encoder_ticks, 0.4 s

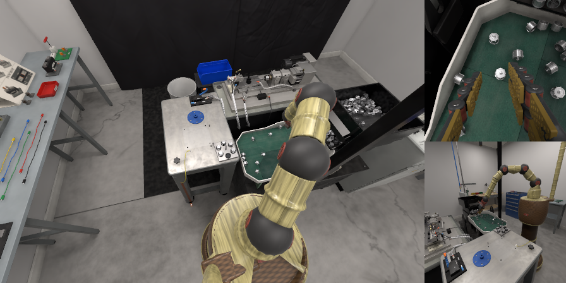R joints 44 46 34 70 -93 16 -62, 540 -593 85, 17 -55 -82, -96 -29 0, 40. Torso joints 411. Base. Camera 44 162 1039, 50 -17 -85, -32 -95 0
2545,2567,2430,2846,986,2235,1348,40,411,0,0,2048

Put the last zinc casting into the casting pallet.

2567,2684,2413,2740,975,2230,1347,40,411,0,0,2048
